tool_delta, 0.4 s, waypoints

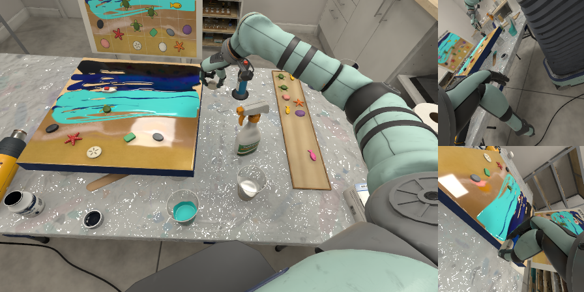R 0 423 511, 3 98 18, -99 0 17, 14, tips 13 20 105, 13 57 105, 6 36 59. L -563 510 -92, 6 100 -5, -66 0 -75, 81, tips 13 16 100, 18 -95 101, 3 -95 102. Base. Head -25 50. Camera 611, 4 83 56, 100 -5 0

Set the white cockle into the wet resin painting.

R620603496501461500497t500502500i500498499m500500499 L500500500t500500500i500500500 E501500
